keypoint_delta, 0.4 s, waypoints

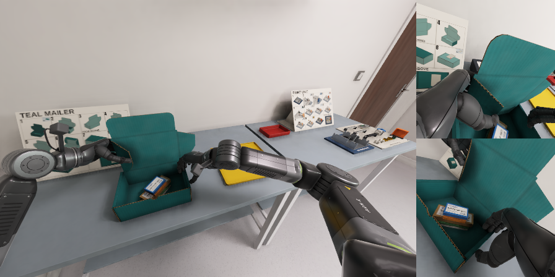R -75 415 376, -30 95 2, -69 -23 69, 47, tips 14 17 124, 21 79 125, 4 80 125, -12 86 121, -28 84 109. L -282 328 395, 79 55 27, 33 0 -95, 57, tips 16 -9 124, 21 -81 125, 4 -81 125, -12 -82 122, -27 -84 109. Base. Head -20 29. Camera 504, 1 54 84, 100 -3 0

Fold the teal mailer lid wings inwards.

R499499501506500492500501498t502498500i500501500m499500500r500497501l500500500 L499500501499500505502501495t499499500i500505500m500505500r500505500l500504500 B500500500
